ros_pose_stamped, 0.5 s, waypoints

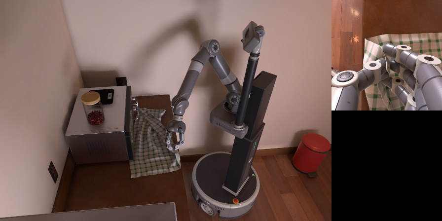R 157 567 1020, -22 50 -84, 74 65 20, 0, tips 0 -9 176, 30 2 177, 0 13 181, -30 0 177. Camera -479 1373 2166, 50 -58 -64, -77 -64 -1
pose: {position: {x: 0.1565, y: 0.5674, z: 1.0202}, orientation: {x: -0.370, y: -0.884, z: -0.198, w: 0.206}}
gripper: {position: 0.0000}
thumb: {thumb_x: 0.0000, thumb_y: -0.0087, thumb_z: 0.1755}
index: {index_x: 0.0303, index_y: 0.0019, index_z: 0.1772}
middle: {middle_x: 0.0000, middle_y: 0.0126, middle_z: 0.1806}
ring: {ring_x: -0.0303, ring_y: 0.0001, ring_z: 0.1771}

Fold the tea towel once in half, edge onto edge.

pose: {position: {x: 0.1700, y: 0.5910, z: 1.0839}, orientation: {x: -0.376, y: -0.901, z: -0.178, w: 0.127}}
thumb: {thumb_x: 0.0000, thumb_y: -0.0045, thumb_z: 0.1735}
index: {index_x: 0.0303, index_y: 0.0010, index_z: 0.1762}
middle: {middle_x: 0.0000, middle_y: 0.0025, middle_z: 0.1765}
ring: {ring_x: -0.0303, ring_y: -0.0002, ring_z: 0.1766}
